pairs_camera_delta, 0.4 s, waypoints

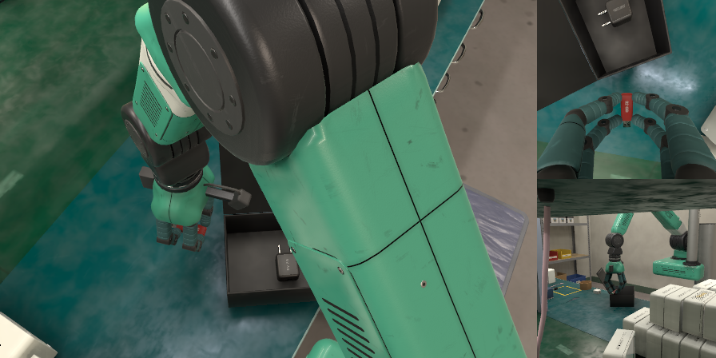R -117 70 713, -5 51 86, -23 83 -51, 13, tips 18 -14 146, 18 16 146, -18 15 146, -18 -14 146. Camera 765, 4 -52 -86

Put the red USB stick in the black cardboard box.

position x=+76 y=+19 z=-7 rotation rx=+0.8 ry=-8.9 rz=-15.7 grip=-13 thumb thumb_x=+0 thumb_y=+10 thumb_z=-4 index index_x=+0 index_y=-14 index_z=-5 middle middle_x=+0 middle_y=-12 middle_z=-5 ring ring_x=+0 ring_y=+12 ring_z=-5
